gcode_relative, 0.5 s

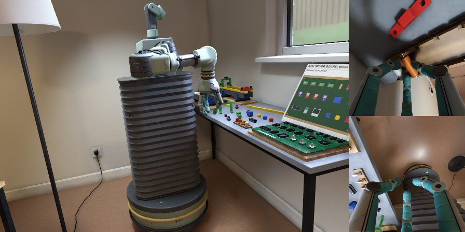R 140 -491 837, 1 7 -100, -78 62 3, 30, tips 0 -23 147, 20 12 147, -20 12 147. L 321 602 769, 1 19 -98, 0 -98 -19, 29, tips 0 22 147, 19 -11 147, -20 -11 146. Base. Camera -276 -1470 1093, 24 94 -24, 96 -27 -10

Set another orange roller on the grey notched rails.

T1 G91 G1 X0.0 Y0.0 Z0.0 A0.0 B0.0 C0.0 S29.9
T2 G91 G1 X0.3 Y0.7 Z-2.1 A0.0 B0.0 C0.0 S29.2
